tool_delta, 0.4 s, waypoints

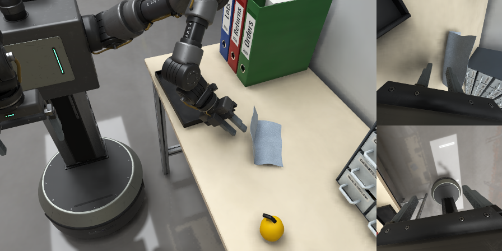R -342 519 414, 0 100 0, -94 0 -34, 110. L 158 731 631, 71 68 -18, 63 -73 -28, 35. Camera 769, 0 75 66, 100 0 0

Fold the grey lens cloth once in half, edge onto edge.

R500500500 L497506493517493530500
